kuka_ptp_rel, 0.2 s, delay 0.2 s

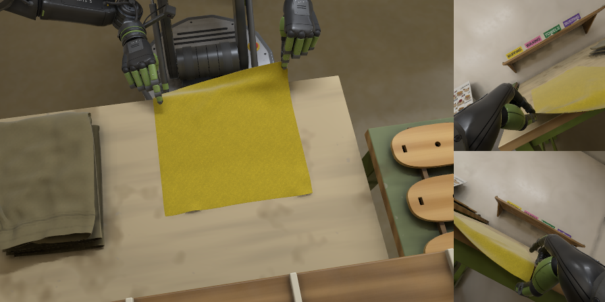R joints 46 50 -115 120 -65 -84 125, 394 -143 -3, 77 21 -60, 61 1 79, 48, tips 15 4 125, 15 90 125, 7 43 74, -10 40 66, -21 39 59. L joints 57 59 -109 141 -32 -78 111, 383 147 54, 54 -20 -82, -84 0 -55, 0, tips 15 -39 125, 18 -51 125, 7 -45 63, -10 -43 56, -22 -42 51. Torso joints 381. Base. Camera 923 -65 931, -37 6 -93, 14 99 0

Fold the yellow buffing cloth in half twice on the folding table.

R: PTP_REL {A1 1.40, A2 0.06, A3 -0.77, A4 0.51, A5 0.85, A6 -0.14, A7 -0.02}
R: GRIP(47.5)
L: PTP_REL {A1 -0.11, A2 -0.06, A3 -0.05, A4 -0.17, A5 -0.14, A6 0.05, A7 0.11}
L: GRIP(0.3)
SET_torso({t1 1.0})
